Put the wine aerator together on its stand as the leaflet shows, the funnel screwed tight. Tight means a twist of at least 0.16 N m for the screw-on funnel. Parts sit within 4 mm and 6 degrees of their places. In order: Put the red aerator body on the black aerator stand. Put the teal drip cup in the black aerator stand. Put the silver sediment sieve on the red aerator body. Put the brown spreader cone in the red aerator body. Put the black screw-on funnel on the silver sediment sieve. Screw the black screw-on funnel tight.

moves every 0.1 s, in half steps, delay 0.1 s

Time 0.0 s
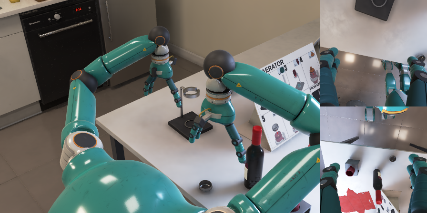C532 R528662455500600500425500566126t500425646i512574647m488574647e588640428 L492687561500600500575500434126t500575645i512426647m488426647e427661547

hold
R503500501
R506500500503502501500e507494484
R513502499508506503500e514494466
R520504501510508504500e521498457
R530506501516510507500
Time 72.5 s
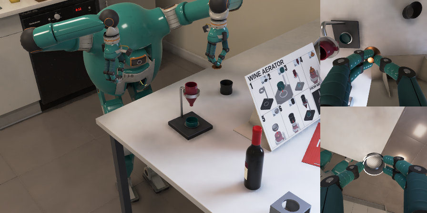C532 R448683598500600500458500409034t500474645i512525646m488525646e375641598 L546678609500600500584500555000t500508645i512492646m488491646e571640678

L445494460
L443498456
L444500451
L443500450
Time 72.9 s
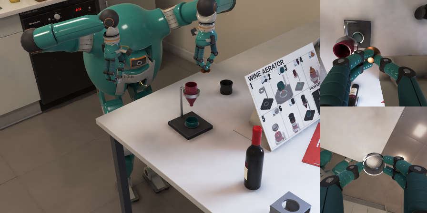C532 R448683598500600500457500409034t500474645i512525646m488525646e375642598 L534677600500600500583500555000t500508645i512492646m488491646e561638668

L445500455
L452502461
L465508471
L480516482
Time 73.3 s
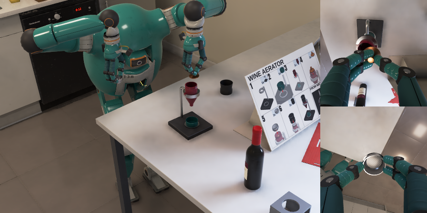C532 R448683598500600500457500409034t500474645i512525646m488525646e375642598 L523678590500600500583500555000t500508645i512492646m488491646e550638658

L490518491
L494516496
L497510497
hold
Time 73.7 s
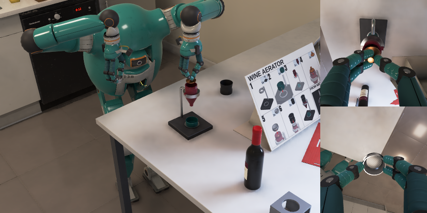C532 R448683598500600500458500409034t500474645i512525646m488525646e375642598 L520681588500600500583500555000t500508645i512492646m488491646e548639656

hold
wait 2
L500502500498500501500
L502506499499500503500
L503508501498500505500e509498507
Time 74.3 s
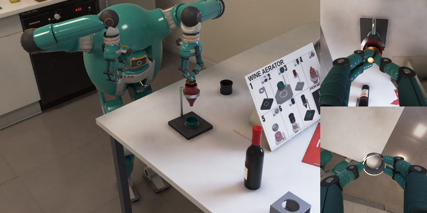C532 R448683598500600500458500409034t500474645i512525646m488525646e375642598 L520682588500600499583501555000t500508645i512492646m488491646e548639656

L501510502498500505500
L501508502497500503500
L500506500499500503500
L502504499499500503500
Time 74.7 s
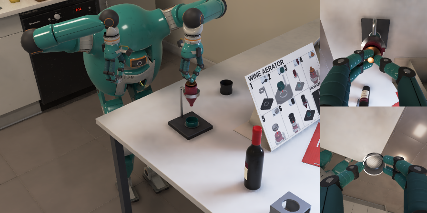C532 R448683598500600500458500409034t500474645i512525646m488525646e375642598 L521684588496600497583504555000t500508645i512492646m488491646e550640657

hold
L500502500
hold
hold
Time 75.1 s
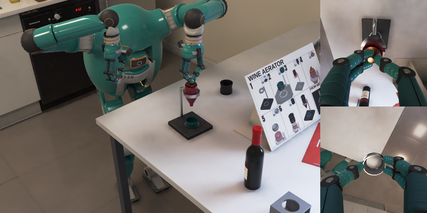C532 R448683598500600500457500409034t500474645i512525646m488525646e375642598 L521684588495600497583505555000t500508645i512492646m488491646e551640658

hold
L499502503
hold
L500504500
L500506500
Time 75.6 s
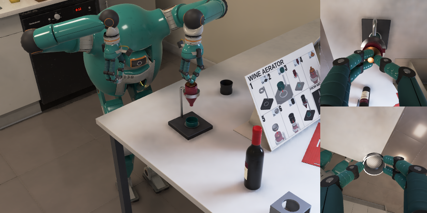C532 R448683598500600500457500409034t500474645i512525646m488525646e375642598 L520684588496600497583505555000t500508645i512492646m488491646e551640658

L500508500
L500506500
L500506500
L500506500
